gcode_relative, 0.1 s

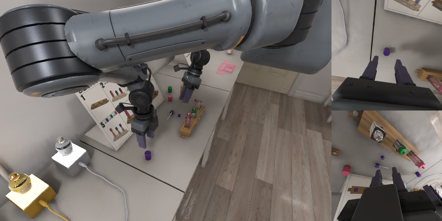R 304 -69 906, 14 38 -92, -71 68 17, 30. L 323 246 913, 0 0 -100, 1 -100 0, 46. Camera 46 624 1440, 35 -68 -64, -89 -46 0

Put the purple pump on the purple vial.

T1 G91 G1 X3.6 Y-0.3 Z-2.0 A1.3 B-1.2 C2.9 S30.3
